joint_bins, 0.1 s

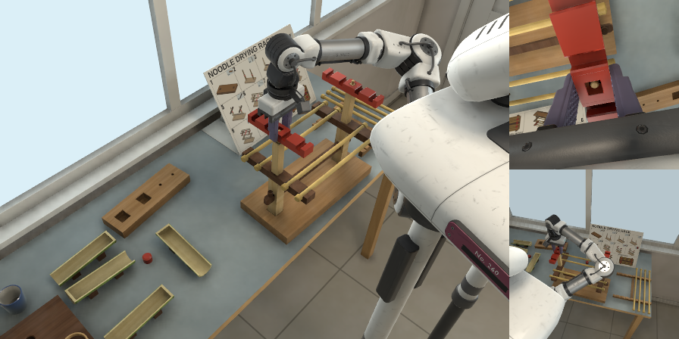R joints 40 106 -66 121 -63 101 -110, 573 154 339, 0 0 -100, -29 96 0, 33. Torso joints 681. Base. Camera -159 610 1100, 61 -32 -72, -47 -88 0

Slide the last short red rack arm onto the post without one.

128 127 127 129 127 127 128 0 128 128 128 128
